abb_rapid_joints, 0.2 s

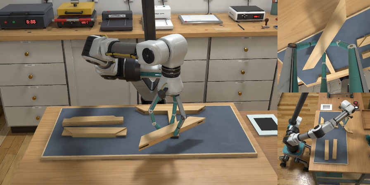R joints 150 0 -104 51 -56 101 6, 682 115 86, -1 0 -100, -72 -69 1, 47, tips 0 -33 199, 23 15 199, -24 15 199. Torso joints 55. Camera 1639 150 692, -89 -13 -44, -14 99 -1
MoveAbsJ [150.4,0.4,-104.2,51.1,-56.1,100.8,6.0], vmax, fine, tool0;
g_MoveTo 46.6;
Set_thumb [0.0,-33.1,199.3];
Set_index [23.3,14.9,198.8];
Set_middle [-24.0,15.0,198.9];
Set_torso [55.2];

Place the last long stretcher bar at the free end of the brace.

MoveAbsJ [151.0,-1.3,-106.4,52.3,-53.9,98.0,34.1], vmax, fine, tool0;
g_MoveTo 31.6;
Set_thumb [0.0,-21.9,197.2];
Set_index [21.1,7.1,197.7];
Set_middle [-21.8,7.2,197.8];
